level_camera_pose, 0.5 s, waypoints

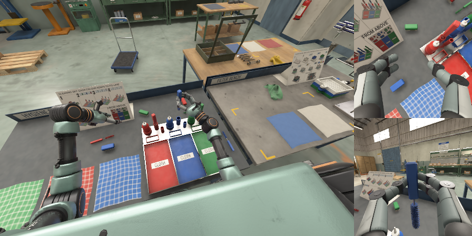R 21 487 506, -66 -19 73, 74 0 67, 17, tips 0 -18 145, 12 15 146, -12 16 146. L -358 541 384, 21 85 49, 92 0 -39, 61, tips 0 40 145, 12 -38 146, -12 -39 146. Base. Head -12 54. Camera 791, 0 81 59, 100 0 0
R505622376434481573574500567017t500500500i500500500m500500500 L411635346521585549592500461061t500500500i500500500m500500500 B500500500 E500500

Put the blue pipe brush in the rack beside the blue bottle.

R505641377434484574574502567002t500515494i500486494m500488496 L411635346521585549592500461062
